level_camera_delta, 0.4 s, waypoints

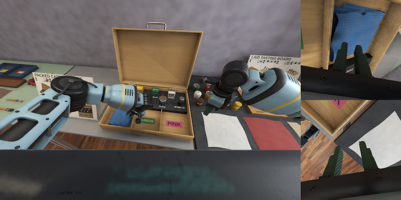R 281 402 286, 0 100 0, 62 0 79, 33. L -141 562 369, -58 80 16, -79 -60 11, 15. Base. Head 0 49. Camera 1437, 0 75 66, 100 0 0

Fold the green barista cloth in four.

R500500500500500500500 L505477498500500500500 B500500500
